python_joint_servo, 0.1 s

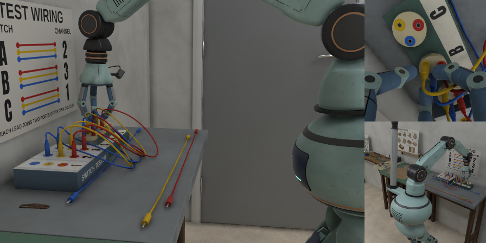R joints 11 47 71 3 52 -132, 609 -118 93, 6 0 -100, -49 87 -3, 24, tips 0 -21 146, 18 9 145, -17 10 146. Torso joints 278. Base. Camera 224 885 308, 13 -97 -22, -99 -14 0
arm.servo_j([0.190, 0.813, 1.238, 0.044, 0.901, -2.301])
arm.gripper.move(0.024)
arm.move_thumb(0.000, -0.021, 0.146)
arm.move_index(0.018, 0.009, 0.145)
arm.move_middle(-0.017, 0.010, 0.146)
torso.move(0.278)
base.move(0.000, 0.000, 0.000)

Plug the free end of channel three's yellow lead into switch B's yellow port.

arm.servo_j([0.190, 0.812, 1.239, 0.044, 0.901, -2.301])
arm.gripper.move(0.027)
arm.move_thumb(0.000, -0.020, 0.147)
arm.move_index(0.021, 0.013, 0.147)
arm.move_middle(-0.017, 0.010, 0.147)
